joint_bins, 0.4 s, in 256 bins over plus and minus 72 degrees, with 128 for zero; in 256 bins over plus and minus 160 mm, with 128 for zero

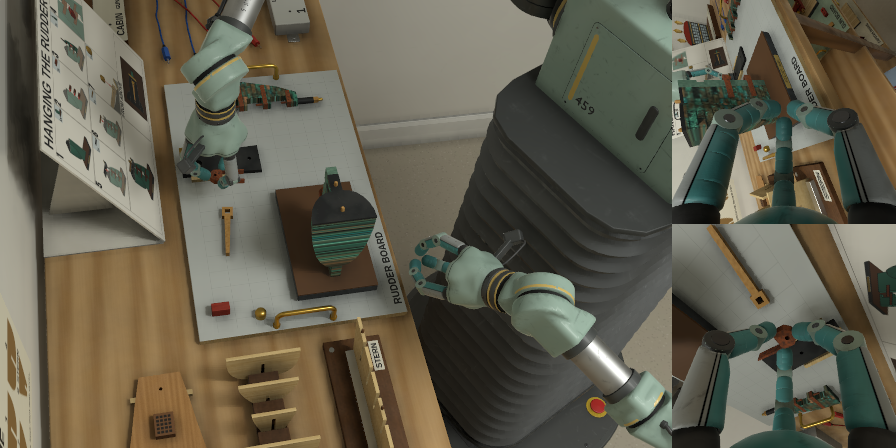R joints 95 55 -116 89 -110 81 -78, 512 -388 80, 0 0 -100, -3 -100 0, 22, tips 0 -18 147, 15 9 145, -18 11 147. L joints 39 34 -66 127 -136 59 -161, 346 -62 100, 6 -83 -55, -73 34 -60, 9, tips 0 12 146, 11 -6 147, -11 -6 147. Torso joints 367. Base. Camera 975 382 1215, -41 -42 -81, -80 60 9

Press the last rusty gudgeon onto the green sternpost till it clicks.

136 139 132 158 119 140 202 12 128 130 127 127 126 127 130 126 127 128 128 128 128 128 128 128 16 128 128 128 128 128 128 128 128 128 127 128 128 128
